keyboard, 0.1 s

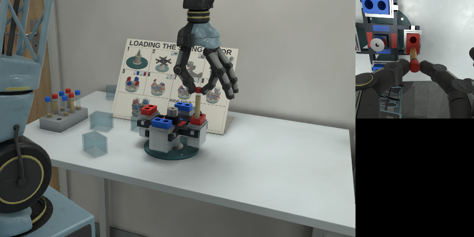R 68 303 1049, 5 100 -1, 92 -5 -39, 13, tips 0 -20 176, 30 95 176, 0 17 178, -30 99 175. Base. Camera 514, 1 36 93, 100 -3 0

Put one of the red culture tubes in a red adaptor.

> f2 x13
